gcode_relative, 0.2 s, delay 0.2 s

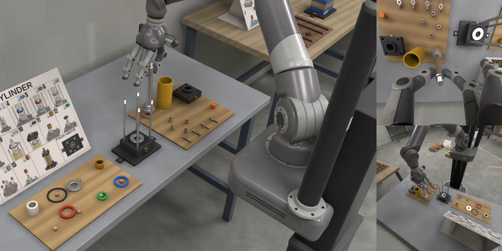R 689 -137 206, 0 6 -100, 0 100 6, 13, tips 0 -20 175, 30 102 173, 0 16 177, -30 95 176. Base. Camera -253 967 1101, 44 -65 -62, -78 -62 10

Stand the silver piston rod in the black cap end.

G91 G1 X-3.1 Y4.7 Z44.3 A0.0 B0.0 C0.0 S0.0
M100 (index) 0.0 -1.6 0.7
